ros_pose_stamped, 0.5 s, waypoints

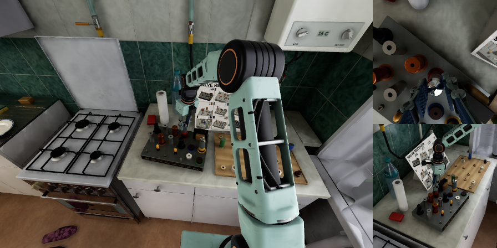R 592 213 137, 10 11 -99, 71 -71 -1, 29. Base. Camera 2 143 713, 72 7 -69, 10 -100 0
pose: {position: {x: 0.5918, y: 0.2127, z: 0.1369}, orientation: {x: -0.921, y: -0.382, z: -0.066, w: 0.032}}
gripper: {position: 0.0285}
base: {forward: 0.0000, left: 0.0000, turn_left: 0.000}

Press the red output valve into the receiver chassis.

pose: {position: {x: 0.5910, y: 0.2112, z: 0.1316}, orientation: {x: -0.922, y: -0.382, z: -0.065, w: 0.028}}
gripper: {position: 0.0000}
base: {forward: -0.0002, left: 0.0000, turn_left: 0.000}
